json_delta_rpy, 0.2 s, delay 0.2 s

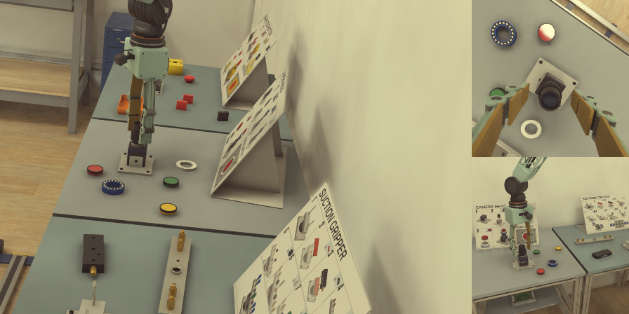R 680 -476 110, 0 0 -100, 91 42 0, 82. Camera -1136 -577 856, 91 -9 -40, -3 -99 14

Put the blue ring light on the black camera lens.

{"arm": {"position": {"x": -0.8, "y": 1.1, "z": 18.0}, "rotation": {"roll": 0.0, "pitch": 0.0, "yaw": 11.0}}}
